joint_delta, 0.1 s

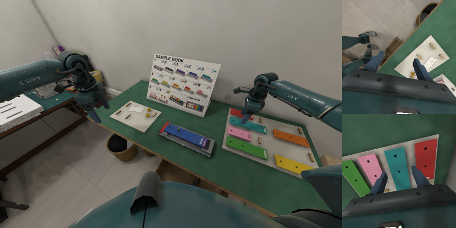R joints 63 66 -64 81 -100 89 -44, 477 -462 936, 0 0 -100, 83 -56 0, 66. L joints 94 43 -90 88 -87 92 -53, 515 224 1032, 0 0 -100, 99 -14 0, 80. Torso joints 433. Base. Camera 111 -13 1366, 72 -11 -68, -16 -99 0

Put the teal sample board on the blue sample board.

R497501500503500497502500 B500500500
